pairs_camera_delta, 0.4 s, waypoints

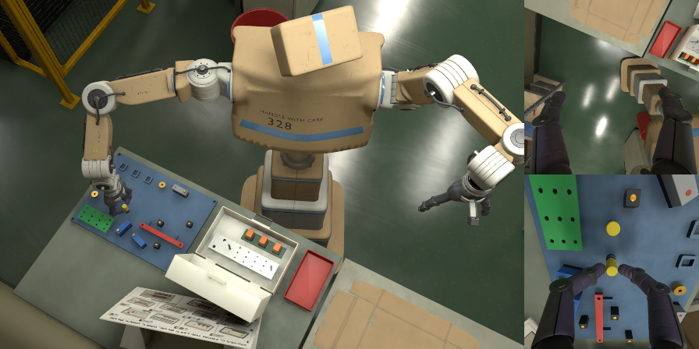R -471 108 1807, 2 42 91, 47 -80 37, 16, tips 0 -16 146, 0 17 146. L 464 86 1281, 1 43 90, -100 -6 5, 126, tips 0 75 146, 0 -74 147. Base. Camera 1718, -1 -43 -90

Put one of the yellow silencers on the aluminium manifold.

R: position x=+0 y=+0 z=+0 rotation rx=-0.1 ry=+0.0 rz=+0.0 grip=-16 thumb thumb_x=+0 thumb_y=+12 thumb_z=-5 index index_x=+0 index_y=-18 index_z=-8 | L: position x=+0 y=+0 z=+0 rotation rx=-0.1 ry=+0.0 rz=+0.0
